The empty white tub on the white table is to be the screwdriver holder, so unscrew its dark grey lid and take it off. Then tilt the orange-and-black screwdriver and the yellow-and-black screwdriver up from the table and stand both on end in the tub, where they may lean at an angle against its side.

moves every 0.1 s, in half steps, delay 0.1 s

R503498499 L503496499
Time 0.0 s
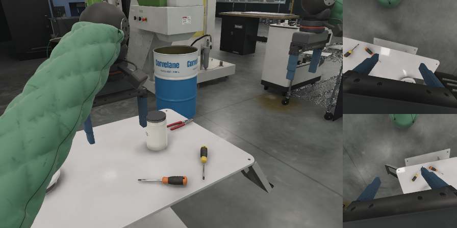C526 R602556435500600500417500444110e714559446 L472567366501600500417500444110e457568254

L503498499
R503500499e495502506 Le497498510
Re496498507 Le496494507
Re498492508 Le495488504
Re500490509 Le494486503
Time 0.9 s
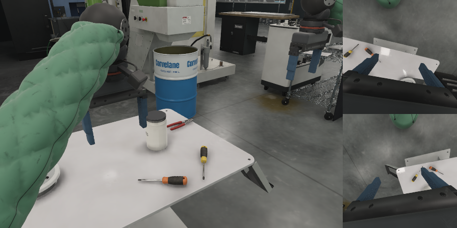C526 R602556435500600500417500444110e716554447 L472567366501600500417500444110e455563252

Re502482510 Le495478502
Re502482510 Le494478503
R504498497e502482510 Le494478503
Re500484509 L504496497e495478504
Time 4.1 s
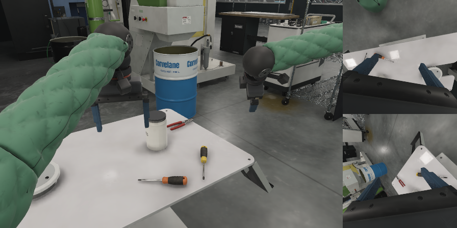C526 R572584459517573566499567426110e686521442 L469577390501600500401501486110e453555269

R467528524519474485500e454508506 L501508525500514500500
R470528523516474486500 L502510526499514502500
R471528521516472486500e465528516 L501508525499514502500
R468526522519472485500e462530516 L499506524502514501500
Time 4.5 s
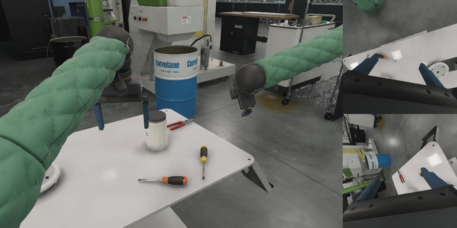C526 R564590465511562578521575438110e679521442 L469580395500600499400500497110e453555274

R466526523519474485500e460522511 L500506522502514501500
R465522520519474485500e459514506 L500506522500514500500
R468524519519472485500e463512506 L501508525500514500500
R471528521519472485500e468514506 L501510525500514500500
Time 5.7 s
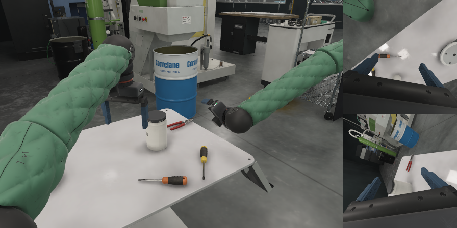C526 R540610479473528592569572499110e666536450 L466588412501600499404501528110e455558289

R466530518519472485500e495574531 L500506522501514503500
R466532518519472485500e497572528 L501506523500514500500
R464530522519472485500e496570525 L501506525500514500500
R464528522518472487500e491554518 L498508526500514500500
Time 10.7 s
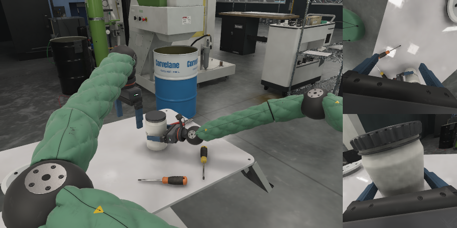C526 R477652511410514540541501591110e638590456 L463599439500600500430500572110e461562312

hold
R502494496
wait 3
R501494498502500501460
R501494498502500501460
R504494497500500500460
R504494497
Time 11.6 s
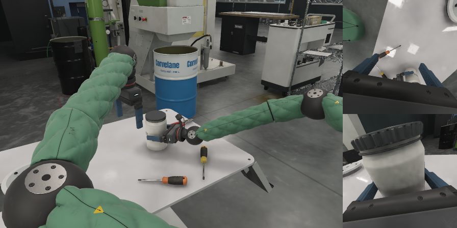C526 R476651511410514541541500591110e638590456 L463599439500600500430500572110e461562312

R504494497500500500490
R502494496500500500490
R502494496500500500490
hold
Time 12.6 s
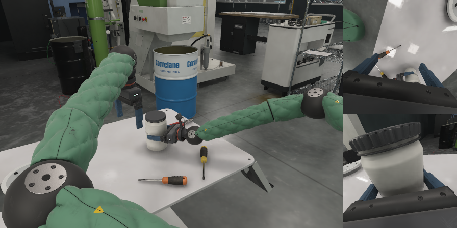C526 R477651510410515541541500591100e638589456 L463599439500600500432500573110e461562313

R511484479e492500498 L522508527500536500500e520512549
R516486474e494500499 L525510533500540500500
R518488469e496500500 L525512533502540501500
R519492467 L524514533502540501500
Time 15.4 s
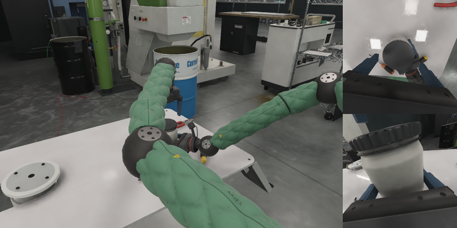C526 R489650487410514541541500591100e647575458 L494620487499600500591500541110e491574359

R499496497
hold
hold
R499496497
L501496494
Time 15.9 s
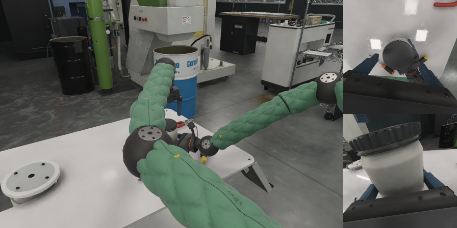C526 R489651487410514541541500591100e647575458 L494620487499600500591500540110e491574359

hold
L500496496
hold
hold
R502498496 L497502496
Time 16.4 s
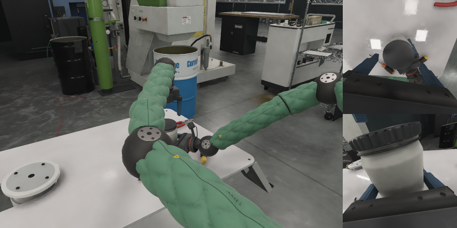C526 R489651487410514541541500591100e647576458 L493620486499600500591500541110e491574358

R502500496 L496508495
R501500498 L497516494
R501500498 L497520494
L497522494
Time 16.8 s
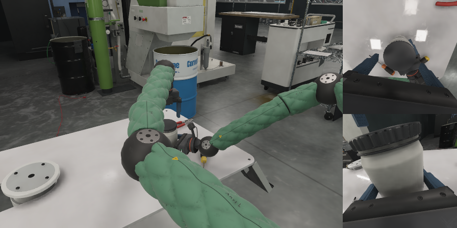C526 R489651488410514541541500591100e647576458 L493623486500600500591500541110e490576358

R502498496 L497522494e516520517
R499500497 L500522496
L501518498
L501518498
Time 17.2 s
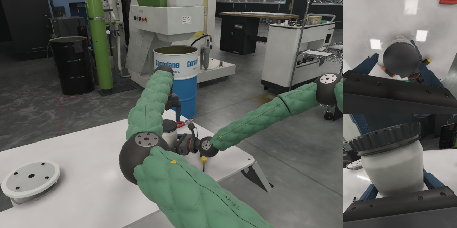C526 R489651487410514541541500591100e647577458 L492628486499600500591500541110e489578357

L499512497
L499504497
hold
hold
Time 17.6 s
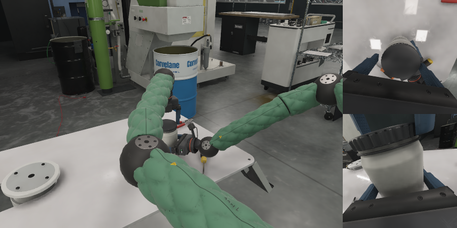C526 R489651487410514541541500591100e647577458 L492630486500600500591500541110e489579358

L504498497500500500460
L505500498500500500460
L505500498500500500460
L501498498500500500460
L501498498501500498490
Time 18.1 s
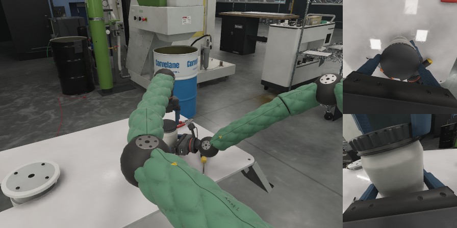C526 R489651488410514541541500591100e647577458 L493631486499600500591501541099e489580358

L501498498501500498490
L502498496500500500490
hold
hold
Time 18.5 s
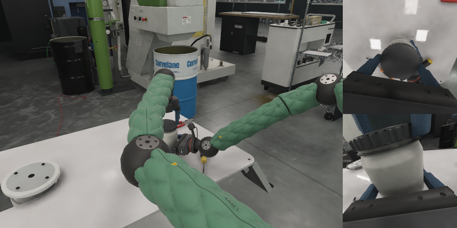C526 R489651488410514541541500591100e647577458 L493631486499600500591501541099e489580358

hold
L501498498500486500500
L501500498500470500500
L501500498501460498500
L501500498503458499500e517512520
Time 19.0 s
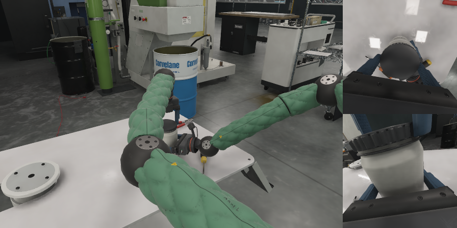C526 R489651487409514539539500592100e648578458 L493631486500600500588501547099e489580358

L501502498502458501500
L501500498502456501500
L501500498503458499500
L499500497501458498500e519508516
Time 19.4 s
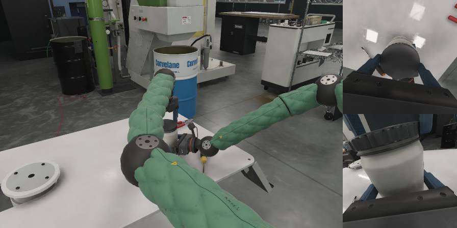C526 R489651487409514539539500592100e648577458 L493631486499600500570500572099e489580358

L499500497500460500500
L501502498502462501500
L501500498502462501500
L499502497500462500500
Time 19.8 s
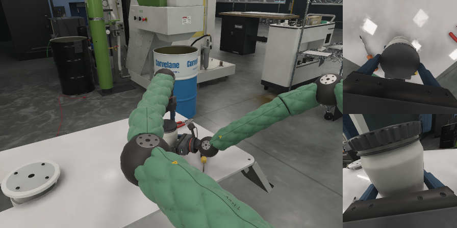C526 R489652487410514540541500591100e647577458 L493631486499600500551500586099e489579358

L499502497500464500500
L501502498502464501500
L501502498502464501500
L501502498500466500500e520508517
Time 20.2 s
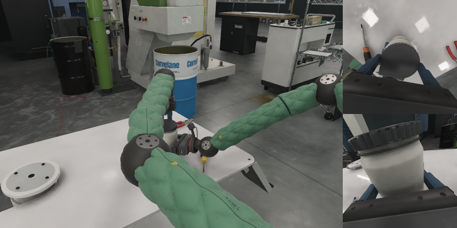C526 R489652487410514540541500591100e647577458 L493631486499600500524500597099e489579358

L500502496500476500500
hold
hold
L499502497500472500500
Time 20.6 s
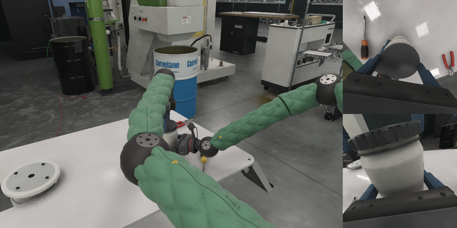C526 R489651487410514540541500591100e647577458 L493631486500600500511500599099e489578358

L499502497500446500500
L499502497500432500500
L499500497500432500500e519512519
L499502497500432500500
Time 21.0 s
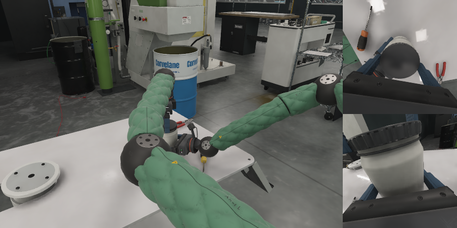C526 R489652487410514540541500591100e647577458 L493631486500600500480500598099e489579358

L500502496502432501500e516506517
L500500496500434500500
L499500497500432500500
L499500497500432500500
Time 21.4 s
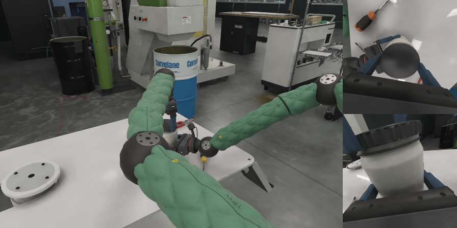C526 R489652487410514540541500591100e647577458 L493630485500600500432500574099e489578358

L499500497500432500500e519512519
L499500497500432500500
L499500497500432500500
L499498497500432500500e521508520
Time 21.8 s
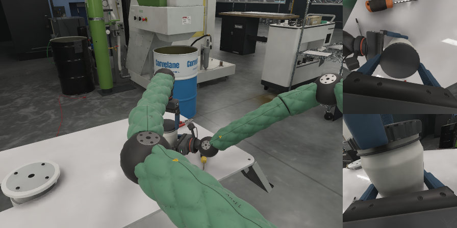C526 R489652487410514540541500591100e647577458 L493630486500600500408500539099e489577358

L499498497500432500500
L501498498499430502500
L499498497499432502500
L499498497500434500500e521506520
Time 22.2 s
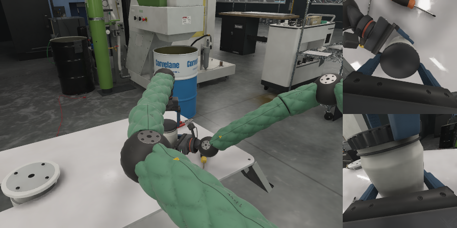C526 R489651488410514540541500591100e647577458 L493630486500600499400500491099e490576358

R502500496 L499498497500434500500
L499500497499432502500
L501500498500434500500
L499500497500434500500
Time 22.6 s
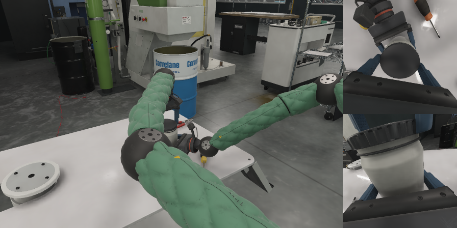C526 R489651488410514540541500591100e647577458 L493630486500600500416500445099e490575358

L500500496500434500500e520506522
L500500496500434500500
L500500496500434500500
L499498497500434500500
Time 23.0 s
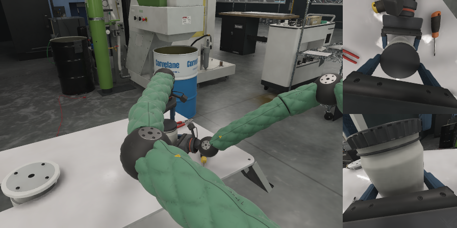C526 R489652487410514540541500591100e647577458 L493630486501600500451500413099e490574358

L499498497500434500500
L500498496500432500500e520508522
L502498496500434500500
L502498496500434500500
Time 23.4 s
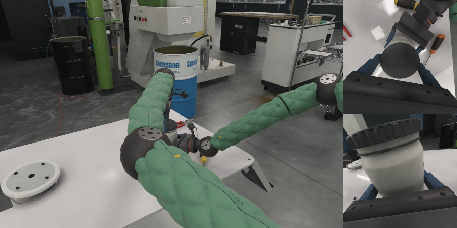C526 R489652487410514540541500591100e647577458 L493630486500600500497500400099e490574358

L502498496500436500500
L501498498500436500500e522510523
L501498498500432500500
L501498498500434500500
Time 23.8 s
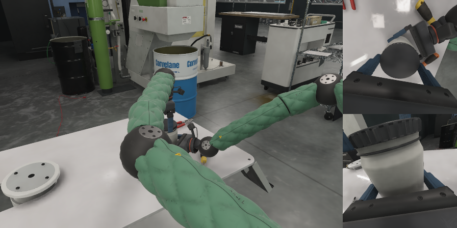C526 R489652487410514540541500591100e647577458 L493630486500600500544500410099e490573358

L502498496500434500500e521510520
L501498498500434500500
L499498497500438500500
L501498498500462500500
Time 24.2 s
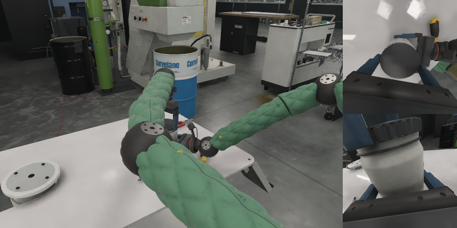C526 R489652487410514541541500591100e647577458 L493630486500600500581500441099e490571358

L501498498500486500500
hold
hold
hold
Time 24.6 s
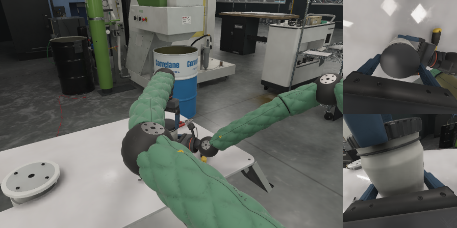C526 R489652488410514541541500591100e647577458 L493630486500600500590500456099e491571358

hold
L502496496
L502494496
L501492498
L501492498
L502492496
L502492496
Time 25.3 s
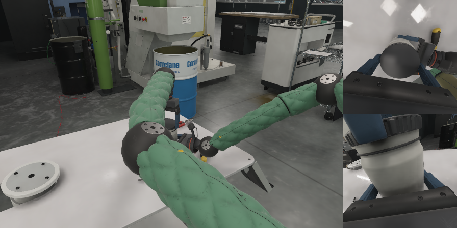C526 R489651487410514541541500591100e647577458 L493629486500600500590500456099e491571358

L502492496
L502492496
L502492496
L500492496
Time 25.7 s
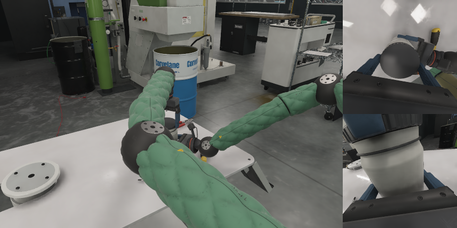C526 R489651487410514541541500591100e647577458 L493628486500600500590500456099e491571358

L500490496
L500488496
L500488496
L500486496
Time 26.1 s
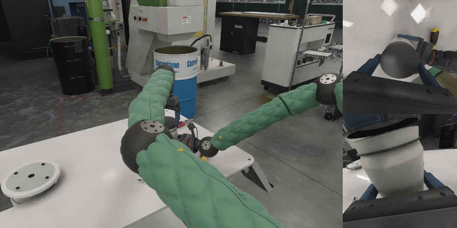C526 R489651487410514541541500591100e647577458 L493627486500600500590500456099e490570357

L499484497
L499484497
L501488498
hold
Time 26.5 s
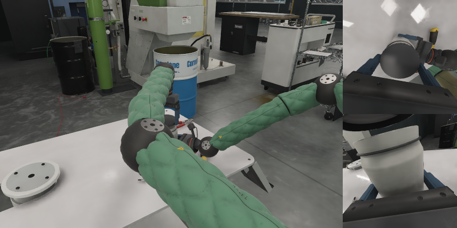C526 R489652487410514541541500591100e647577458 L493624486500600500590500456099e491569357

hold
hold
L489490486500504500500
L477484475500510500500e498504499
L462480465501516498500e488502489
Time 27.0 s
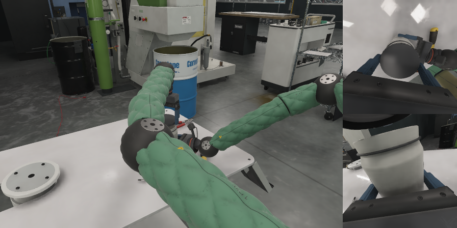C526 R489651487410514541541500591100e647577458 L491623484500600500589500454099e489568355

L454480458501520498500e481506484
L447488450500524500500e474512475
L446498447500526500500e471518474
L447508446500526500500e469522473
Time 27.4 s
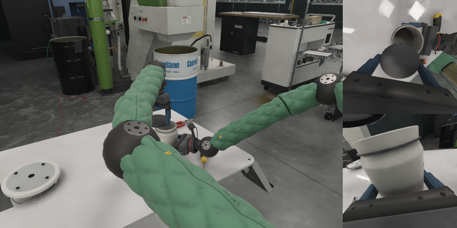C526 R489652487410514541541500591100e647577458 L483621477500600501582500443099e483566348

L447512446500526500500e470524471
L446516447500528500500e473528475
R501498498 L447518450498528499500e478528477
R500492500 L449520451498526499500e480526478
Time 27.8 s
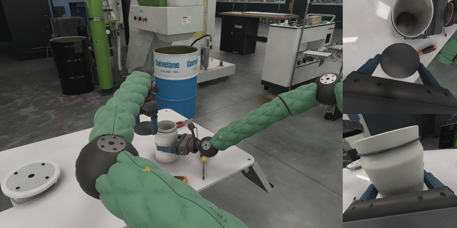C526 R489652487410514541541500591100e647577458 L472624466500600501569500428099e473568337

R500486504 L449522451500526500500e479526476
R497480510 L449524451500524500500
R494482515 L451524452500520500500
R490488520 L450526449500518500500
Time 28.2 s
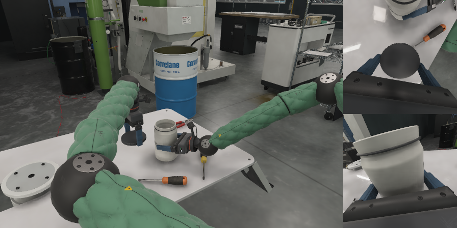C526 R489650489410515541541500591100e647576458 L461629456501600500554500416099e467571327

R488494523 L450532449500516500500e482528477
R487494525 L450536449499516502500
R488494528 L456536455499516502500
R488496528 L460542455500518500500
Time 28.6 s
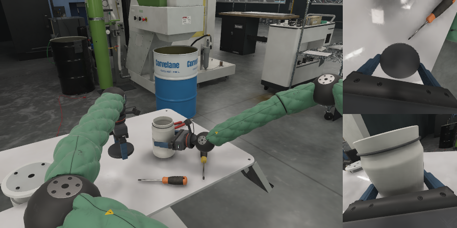C526 R485649493410515541541500591100e645577457 L449636445501600500543500410099e461575317

R488494528 L461544457500518500500
R487494529e471534494 L467544460500518500500
R489494530 L470546462500516500500e494530490
R487494529 L475552469500514500500e497532501
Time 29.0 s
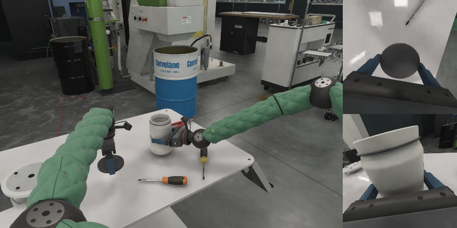C526 R482649500410515541541500591100e643580457 L441646436501600500531500405099e456580309

R485496528 L478556477500512500500e501536507
R486498527 L482560482500510500500
R488498523 L484560483499510502500
R492498520 L489552487499508502500
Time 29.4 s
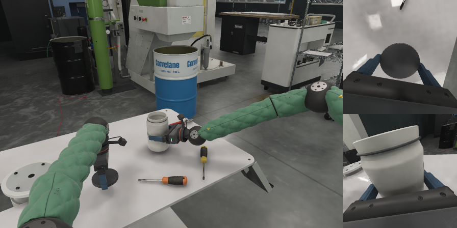C526 R478649506410515540541500591100e640584456 L435658431501600500522500402099e454585305

R494504515 L493538492502506501500
R497506510 L498520495
R498508504
hold
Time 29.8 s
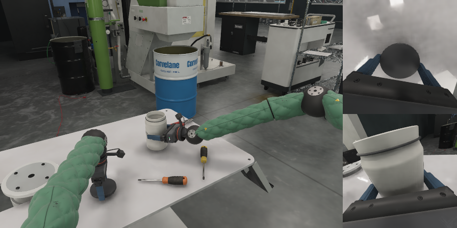C526 R476651510410515541541500591100e638588456 L433668429501600500517500401099e454590304

hold
R503496499
hold
hold
hold
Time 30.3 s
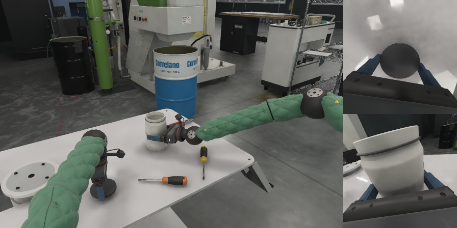C526 R476651510410514541541500591100e638590456 L433668429501600500517500402099e454590304

L504496502
hold
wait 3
L503498499
L502500501
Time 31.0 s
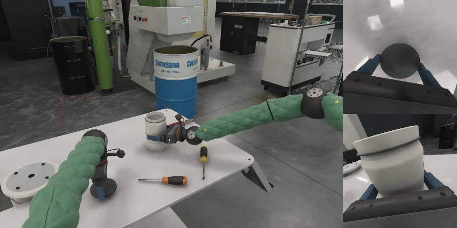C526 R476652510410514541541500591100e638590456 L433668429501600500517500402099e454590304

L504502502
L504504500
L505502498
L504502497
